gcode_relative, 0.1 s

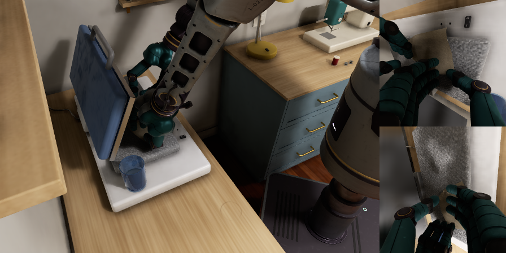R 909 68 944, 49 34 -81, -66 -47 -59, 19, tips 0 -25 231, 37 23 235, 0 23 234, -37 22 235. L 826 211 905, 47 -28 -84, -58 63 -53, 20, tips 0 25 232, 37 -23 235, 0 -23 234, -37 -23 234. Camera 441 861 1625, 23 -69 -69, -95 -31 -1

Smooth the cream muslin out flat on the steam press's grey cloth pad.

T1 G91 G1 X2.7 Y3.0 Z-0.7 A0.0 B0.0 C-0.3 S19.9
T2 G91 G1 X0.0 Y0.0 Z0.0 A0.0 B0.0 C0.0 S25.5
